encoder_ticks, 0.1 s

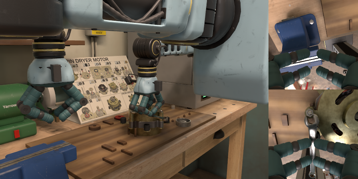R joints 79 21 -91 115 -102 91 2, 341 -5 92, 1 -2 -100, 4 -100 2, 3, tips 19 -10 110, 19 9 107, -19 7 107, -19 -10 110. L joints 94 100 -91 140 -88 92 -65, 304 338 163, 0 0 -100, -25 -97 0, 10, tips 19 13 109, 19 -13 109, -19 -13 109, -19 13 109. Torso joints 764. Base. Camera -135 573 318, 67 -72 -18, -74 -68 0
2950,2283,1007,3351,892,3080,2067,3,19,-10,110,19,9,107,-19,7,107,-19,-10,110,3121,3186,1011,3639,1045,3098,1309,10,19,13,109,19,-13,109,-19,-13,109,-19,13,109,764,0,0,2048

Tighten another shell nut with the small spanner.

2945,2269,1012,3334,894,3080,2113,0,19,-4,106,19,1,103,-19,0,102,-19,1,101,3120,3185,1010,3637,1045,3097,1308,9,19,13,109,19,-13,110,-19,-12,108,-19,13,109,764,0,0,2048
